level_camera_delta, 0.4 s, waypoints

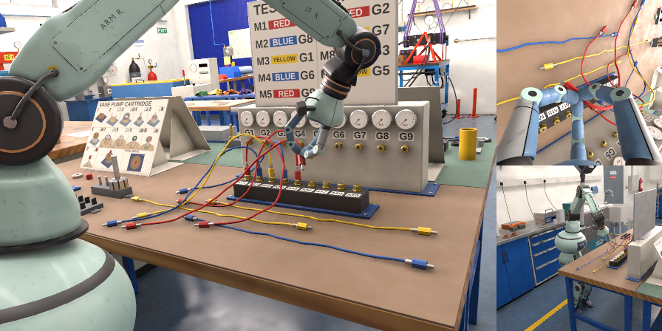R 98 209 869, -45 86 22, -23 -35 91, 3, tips 0 -10 130, 9 0 135, -9 2 134. Base. Camera 1179, -2 25 97, 100 9 0

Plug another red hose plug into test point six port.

R533504576548517495497t500501499i485496490m513496491
